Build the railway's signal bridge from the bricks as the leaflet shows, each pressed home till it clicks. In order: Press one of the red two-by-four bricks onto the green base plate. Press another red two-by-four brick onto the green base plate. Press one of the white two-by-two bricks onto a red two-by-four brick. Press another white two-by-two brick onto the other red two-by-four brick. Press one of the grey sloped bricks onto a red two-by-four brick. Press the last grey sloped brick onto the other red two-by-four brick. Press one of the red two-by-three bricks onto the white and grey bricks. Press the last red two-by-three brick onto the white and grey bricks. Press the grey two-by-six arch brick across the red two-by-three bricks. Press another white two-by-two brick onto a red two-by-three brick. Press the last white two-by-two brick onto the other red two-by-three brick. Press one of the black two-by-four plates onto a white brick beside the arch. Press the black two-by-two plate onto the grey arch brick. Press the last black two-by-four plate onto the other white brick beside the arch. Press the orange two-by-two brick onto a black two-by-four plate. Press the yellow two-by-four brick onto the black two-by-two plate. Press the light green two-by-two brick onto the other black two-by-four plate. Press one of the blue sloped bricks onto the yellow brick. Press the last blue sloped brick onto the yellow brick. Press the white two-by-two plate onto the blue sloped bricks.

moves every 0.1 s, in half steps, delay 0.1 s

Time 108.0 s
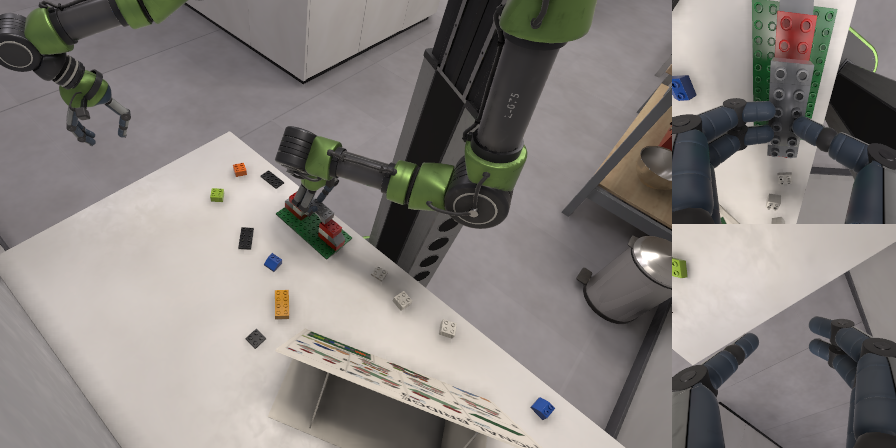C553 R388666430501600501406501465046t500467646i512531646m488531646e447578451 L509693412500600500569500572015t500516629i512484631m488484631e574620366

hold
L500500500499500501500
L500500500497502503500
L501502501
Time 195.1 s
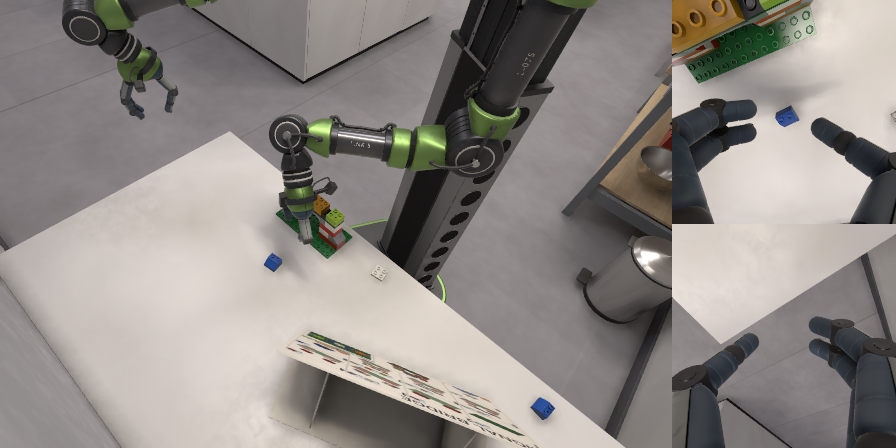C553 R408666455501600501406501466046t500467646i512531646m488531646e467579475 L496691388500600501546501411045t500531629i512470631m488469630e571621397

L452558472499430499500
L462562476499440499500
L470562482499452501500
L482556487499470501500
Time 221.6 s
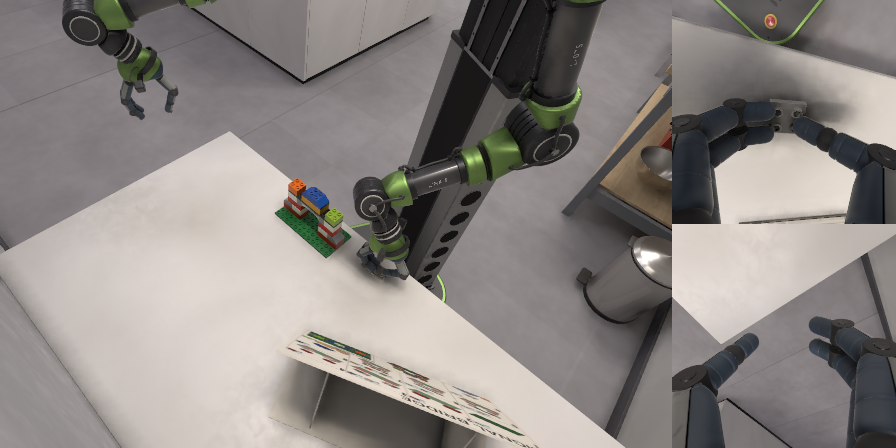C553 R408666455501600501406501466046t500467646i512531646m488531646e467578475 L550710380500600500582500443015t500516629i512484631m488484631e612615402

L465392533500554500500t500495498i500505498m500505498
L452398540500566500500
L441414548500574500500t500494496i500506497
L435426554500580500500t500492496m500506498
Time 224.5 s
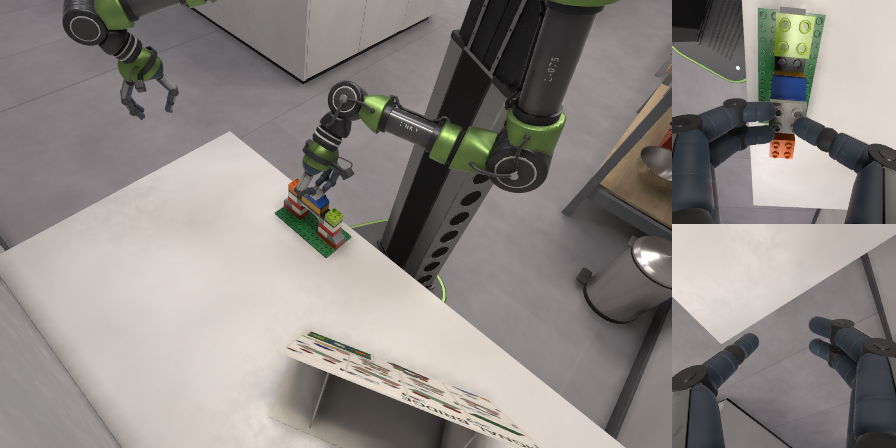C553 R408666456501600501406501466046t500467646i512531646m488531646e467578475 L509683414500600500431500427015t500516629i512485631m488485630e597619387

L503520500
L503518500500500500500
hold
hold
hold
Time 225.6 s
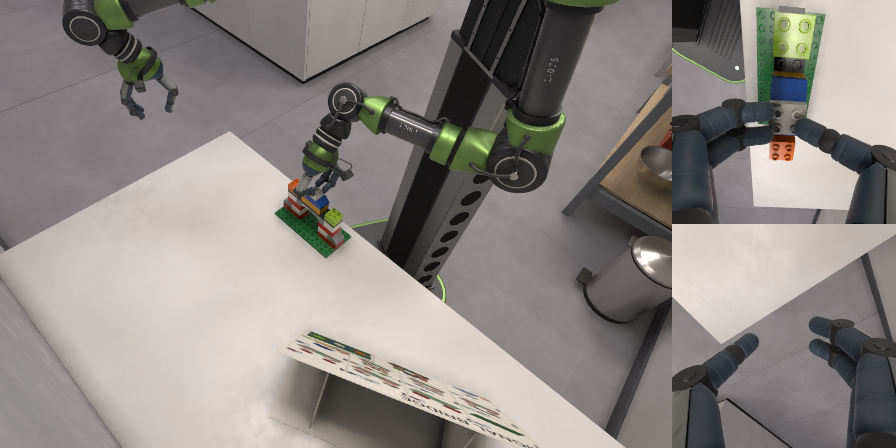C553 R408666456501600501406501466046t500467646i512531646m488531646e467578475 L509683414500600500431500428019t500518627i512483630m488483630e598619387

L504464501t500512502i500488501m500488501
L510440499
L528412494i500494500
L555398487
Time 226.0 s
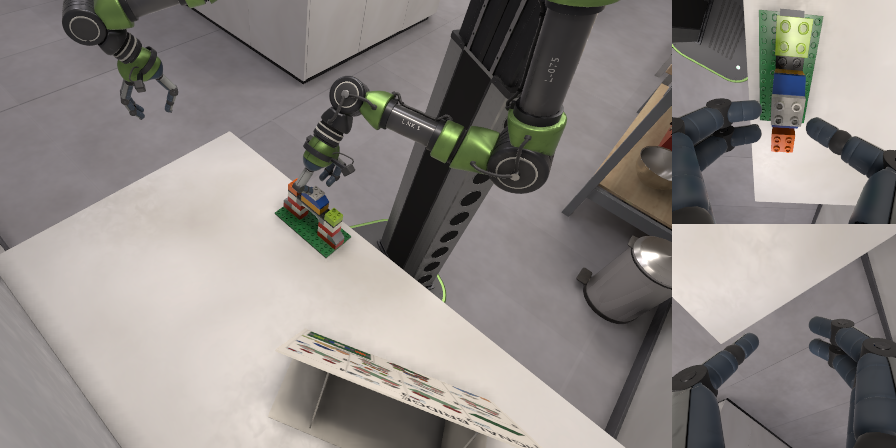C553 R408666456501600501406501466046t500467646i512531646m488531646e467578475 L509676413500600500431500428041t500530629i512471631m488471630e599618386

L589404482t500501500
L612422476t500501500m500499500
L609452476
L588474480
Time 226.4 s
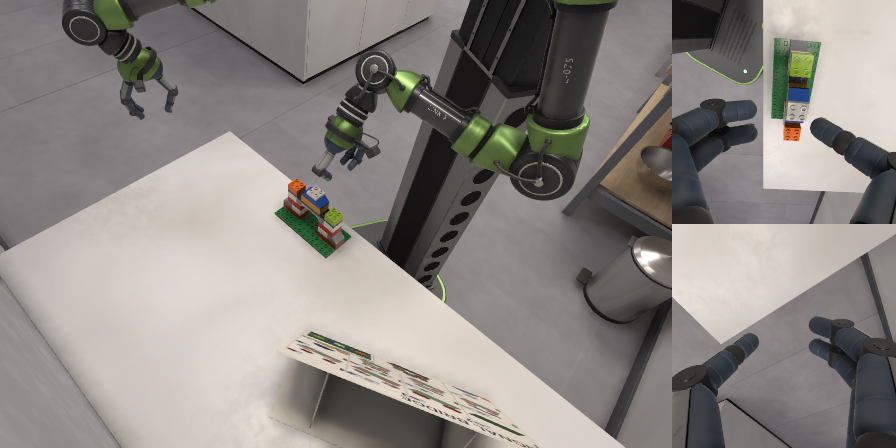C553 R408666456501600501406501466046t500467646i512531646m488531646e467578475 L524660410499600500431500428045t500531629i512470630m488470630e611612375

L552490490
hold
hold
L501500501
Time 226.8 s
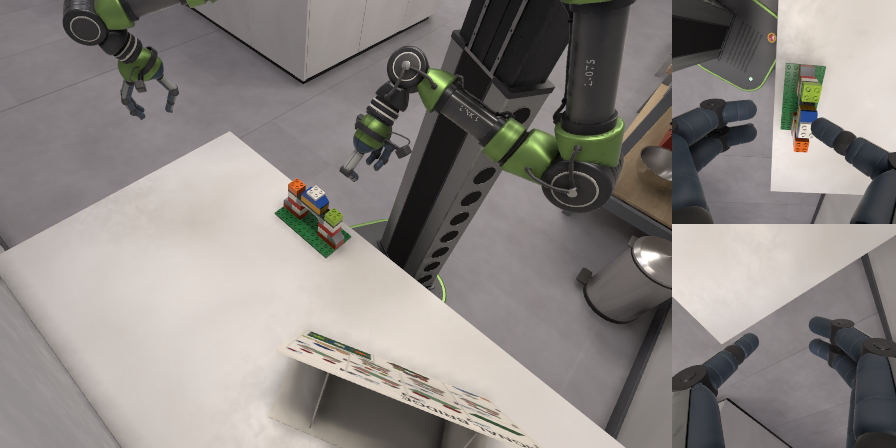C553 R408666455501600501406501466046t500467646i512531646m488531646e467578475 L533658408500600500431500428045t500531629i512470630m488470630e615610370

hold
hold
hold
hold
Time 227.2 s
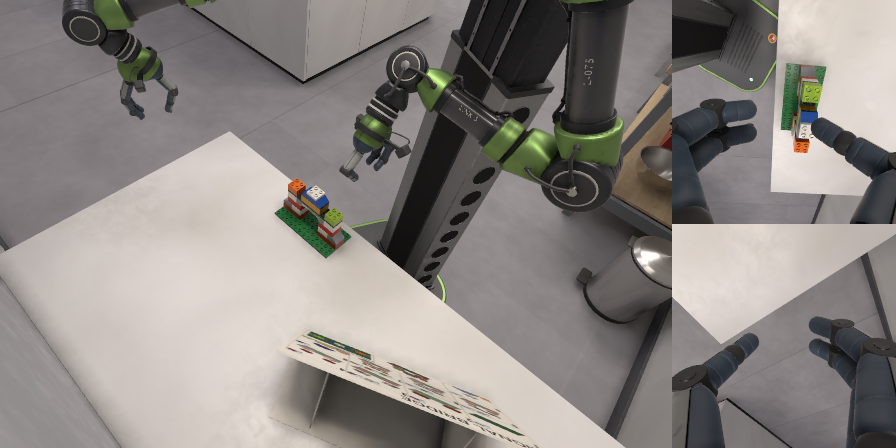C553 R408666455501600501406501466046t500467646i512531646m488531646e467578475 L533658408500600500431500428045t500531629i512470630m488470630e615609370

hold
hold
hold
hold
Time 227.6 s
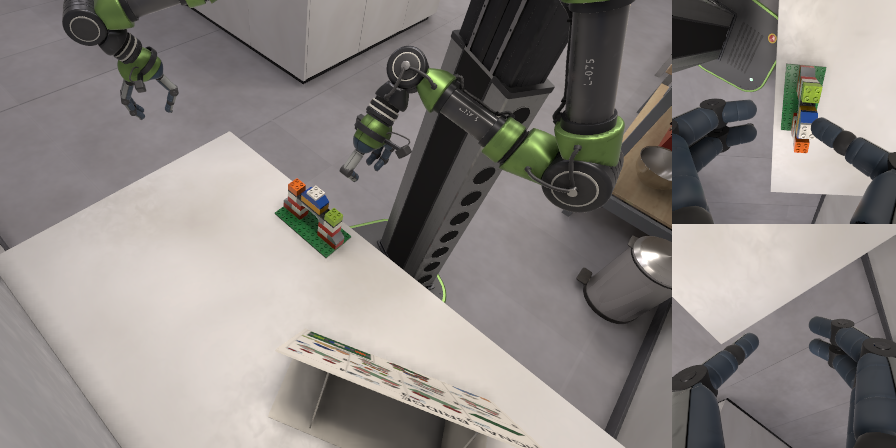C553 R408666455501600501406501466046t500467646i512531646m488531646e467578475 L533658408500600500431500428045t500531629i512470630m488470630e615610370

hold
hold
hold
hold
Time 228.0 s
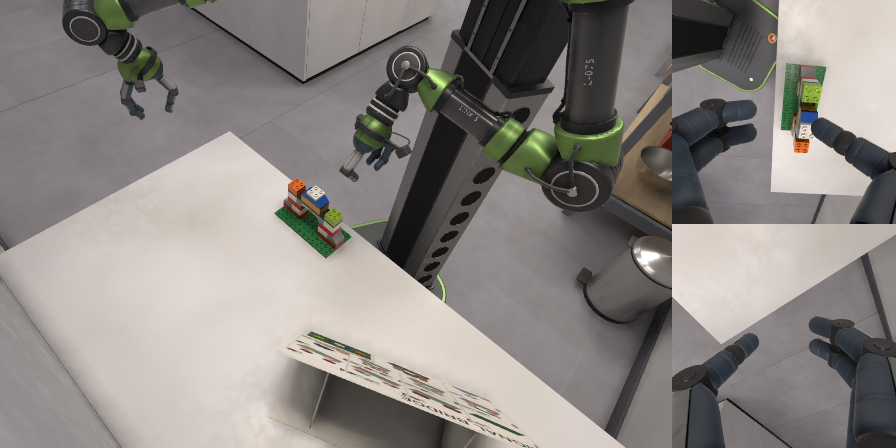C553 R408666455501600501406501466046t500467646i512531646m488531646e467578475 L533658408500600500431500428045t500531629i512470630m488470630e615610370

done
